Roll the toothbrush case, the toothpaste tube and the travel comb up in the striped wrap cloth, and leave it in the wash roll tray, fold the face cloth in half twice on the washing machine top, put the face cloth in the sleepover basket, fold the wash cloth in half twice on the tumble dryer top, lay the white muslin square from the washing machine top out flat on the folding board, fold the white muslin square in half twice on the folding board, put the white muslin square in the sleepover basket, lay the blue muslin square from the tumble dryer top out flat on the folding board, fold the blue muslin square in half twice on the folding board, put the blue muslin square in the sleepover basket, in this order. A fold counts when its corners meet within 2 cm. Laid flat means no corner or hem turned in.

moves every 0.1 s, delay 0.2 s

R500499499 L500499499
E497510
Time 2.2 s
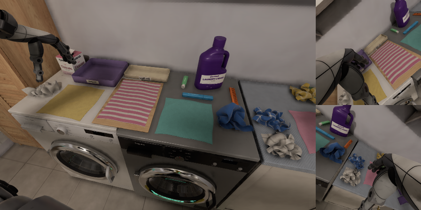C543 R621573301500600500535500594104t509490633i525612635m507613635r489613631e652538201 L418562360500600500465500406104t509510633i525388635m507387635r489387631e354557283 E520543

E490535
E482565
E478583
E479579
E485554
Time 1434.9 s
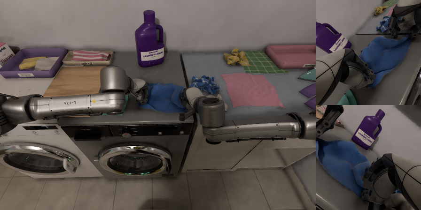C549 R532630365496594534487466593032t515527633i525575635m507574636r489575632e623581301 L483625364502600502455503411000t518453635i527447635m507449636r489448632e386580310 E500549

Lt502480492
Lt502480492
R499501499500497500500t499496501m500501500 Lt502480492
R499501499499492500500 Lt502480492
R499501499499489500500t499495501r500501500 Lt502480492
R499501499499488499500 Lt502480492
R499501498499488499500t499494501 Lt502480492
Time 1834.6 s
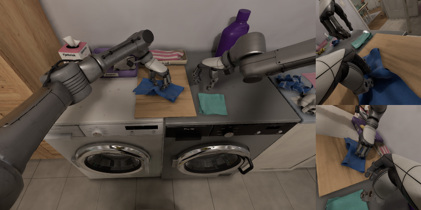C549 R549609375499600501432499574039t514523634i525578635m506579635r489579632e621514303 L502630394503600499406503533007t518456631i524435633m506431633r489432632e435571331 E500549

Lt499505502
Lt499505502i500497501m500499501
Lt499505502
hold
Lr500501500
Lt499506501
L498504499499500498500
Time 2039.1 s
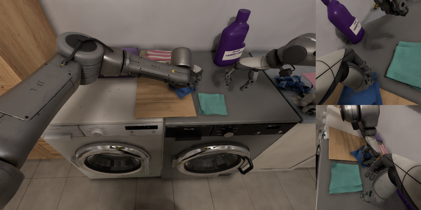C549 R582606370496600504422495562040t514523634i525579635m507579635r489579631e643532279 L544629394502600502433503426000t518455633i524441636m506440635r489446631e449552334 E500549

Lt502479491
Lt501482492i499513495m500506497r500498500
Lt500495498i500503498m500499499r500492501
Lt498509501i500493500m500492500r500489500
Lt498513501i500490500m500491500r500486500
Lt497515501i500489500m500492500r500491500
Lt499507500i500495500r500495500
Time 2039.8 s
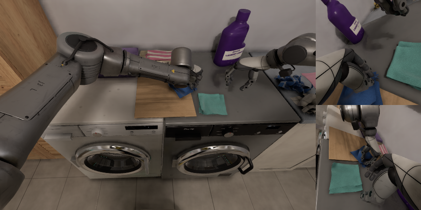C549 R582606370496600504422495562040t514523634i525579635m507579635r489579631e643532279 L544629394502600502433503426006t517459633i524438635m506435635r489437631e450552334 E500549

Lt500502500m500499500r500498500
hold
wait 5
L499492497t500502500i500497500m500497500r500497500
L499484497500499500500i500498500m500498500r500498500
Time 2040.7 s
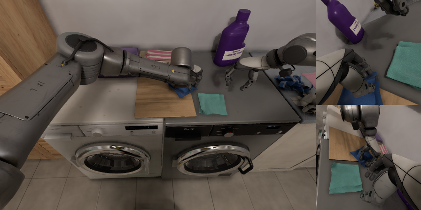C549 R582606370496600504422495562040t514523634i525579635m507579635r489579631e643532279 L544629394502600502433503426023t515469634i524430635m506430635r489430631e450553334 E500549

L495474497499496500500t499505500i500495500m500495500r500495500
L490468496498492501500t500502500i500498500m500498500r500498500
L484466496498489501500t499504500i500496500m500496500r500496500e492475500
L481470496498487501500r500497500e491476500
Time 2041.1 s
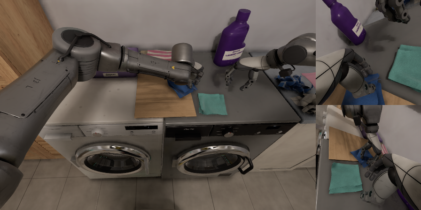C549 R582606370496600504422495562040t514523634i525579635m507579635r489579631e643532279 L543623393502600502435502424028t515471634i525427635m506427635r489427631e448549334 E500549

L477478495499485501500
L476487494500484500500i500499500
L475492494500483500500t500501500
L475493493499483501500
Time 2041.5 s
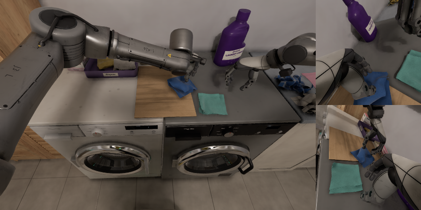C549 R582606370496600504422495562040t514523634i525579635m507579635r489579631e643532279 L536611392501600500451500413035t514475634i525424635m506423635r489422631e442539334 E500549

L475492493499483501500
L475492493500483501500
L475492494500483500500e493492499
L475492493499483500500
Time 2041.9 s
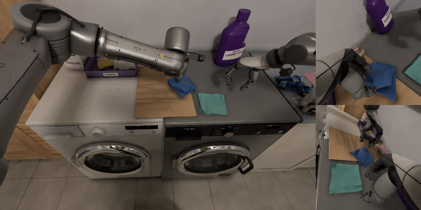C549 R582606370496600504422495562040t514523634i525579635m507579635r489579631e643532279 L526608389501600500473500404036t514476634i525423635m506423635r489422631e435537334 E500549

L475492493499483501500
L475493493500483501500
L475492494500483501500
L477492494499484500500
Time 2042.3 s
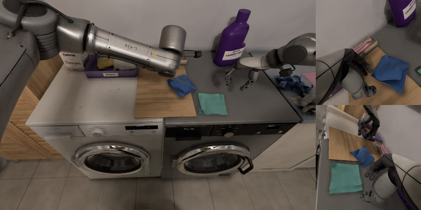C549 R582606370496600504422495562040t514523634i525579635m507579635r489579631e643532279 L515605387501600500498500400036t514476634i525423635m506423635r489422631e431533333 E500549

L485495496499490500500
L494498498
hold
L499499498500500501500
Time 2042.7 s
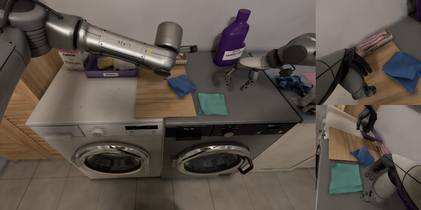C549 R582606370496600504422495562040t514523634i525579635m507579635r489579631e643532279 L507602385502600500519500402036t514476634i525423635m506423635r489422631e427531332 E500549

hold
hold
L501506506500493500500e513503502
L504512512500486500500
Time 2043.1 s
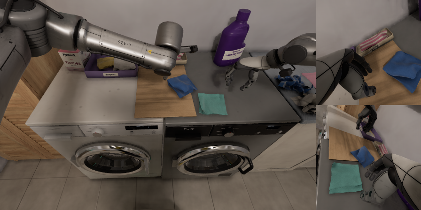C549 R582606370496600504422495562040t514523634i525579635m507579635r489579631e643532279 L506602385500600500519500402036t514476634i525423635m506423635r489422631e427531332 E500549

L506514515500483500500
L505514515500482500500
L504513516501482500500
L504513515501483500500
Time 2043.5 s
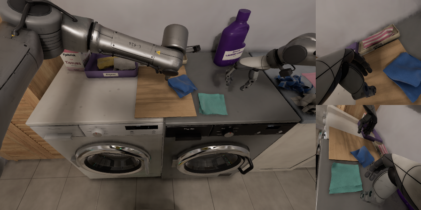C549 R582606370496600504422495562040t514523634i525579635m507579635r489579631e643532279 L508606389500600499535499406036t514476634i525423635m506423635r489422631e435534334 E500549

L505513515501483500500
L505514514501483500500
L505514515501483500500
L505514515501483500500
